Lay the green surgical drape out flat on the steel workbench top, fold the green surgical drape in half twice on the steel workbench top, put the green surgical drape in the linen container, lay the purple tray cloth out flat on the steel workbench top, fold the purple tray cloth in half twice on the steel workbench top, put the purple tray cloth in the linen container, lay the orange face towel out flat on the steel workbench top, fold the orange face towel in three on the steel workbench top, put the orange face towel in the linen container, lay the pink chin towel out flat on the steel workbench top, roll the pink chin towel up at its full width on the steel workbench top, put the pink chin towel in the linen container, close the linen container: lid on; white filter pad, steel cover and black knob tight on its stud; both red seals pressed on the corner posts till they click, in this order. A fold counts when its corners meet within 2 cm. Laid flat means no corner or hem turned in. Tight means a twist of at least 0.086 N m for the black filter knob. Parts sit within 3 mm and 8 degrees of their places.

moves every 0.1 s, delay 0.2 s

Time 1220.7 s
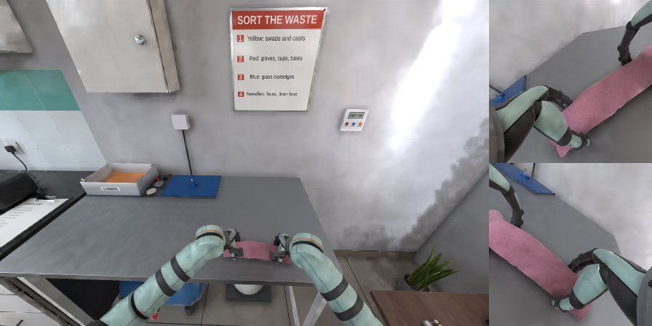C529 R533643340477597501511501599051t513508604i518571605m503573605e582624258 L493643343524597497489499401056t513495605i518426606m504427605e427618273 E501527

Rt500504500i500495500m500495500 Lt500496500i500504500m500505500
Rt500504500i500495500m500495500 Lt500496500i500504500m500505500
Rt500504500i500495500m500495500 Lt500496500i500505500m500505500
Rt500504500i500495500m500495500 Lt500496500i500505500m500505500
Rt500504500i500495500m500495500 Lt500496500i500505500m500505500
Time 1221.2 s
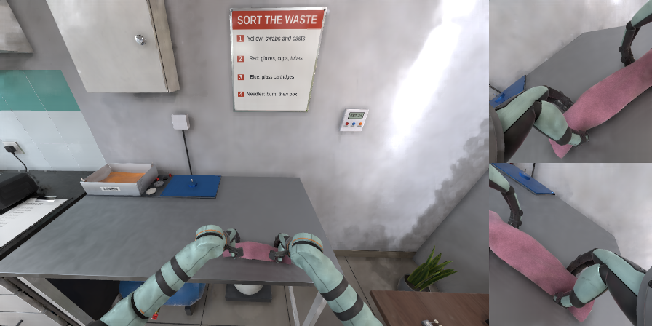C529 R533643340477597501511501599039t513513604i517564605m503566605e582624258 L493643343524597497489499401046t513490605i518431606m504433605e427618273 E501527

Rt500504500i500495500m500495500 Lt500496500i500505500m500505500
Rt500504500i500495500m500495500 L500498499t500496500i500506500m500505500
Rt500504500i500495500m500495500 Lt500496500i500506500m500506500
Rt500505500i500495500m500494500 L500498499t500496500i500506500m500506500
R500498499i500494500m500494500 L500498499t500495500i500506500m500506500
